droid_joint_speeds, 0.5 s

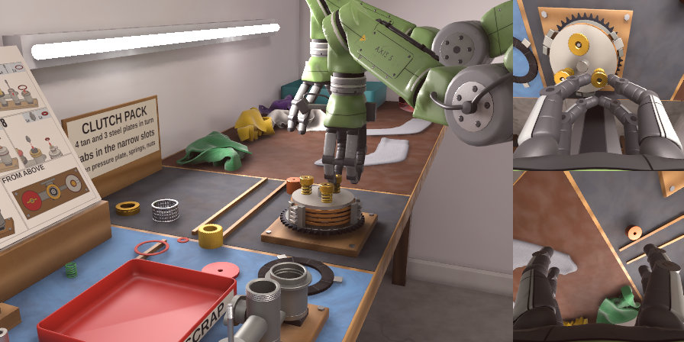R joints 23 -32 81 62 123 145 49, 416 -337 141, 0 0 -100, 63 78 0, 126, tips 18 -74 147, 18 74 146, -18 74 146, -18 -74 147. L joints -47 -21 60 72 57 -144 -174, 335 -77 102, 0 0 -100, -15 -99 0, 19, tips 19 18 147, 18 -17 146, -18 -6 143, -18 6 143. Torso joints 774. Base. Camera 247 833 391, 25 -92 -29, -96 -26 -1

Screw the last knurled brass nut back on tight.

[0.00, 0.01, 0.00, 0.00, 0.00, 0.00, 0.00, 0.00, 0.000, 0.000, 0.000, 0.000, 0.000, 0.000, 0.000, 0.000, 0.000, 0.000, 0.000, 0.000, 0.00, 0.05, -0.09, 0.07, 0.03, -0.05, 0.02, 0.77, 0.000, 0.011, 0.002, 0.000, -0.013, 0.002, 0.000, -0.017, 0.003, 0.000, 0.017, 0.003, 0.000, 0.000, 0.000, 0.000]
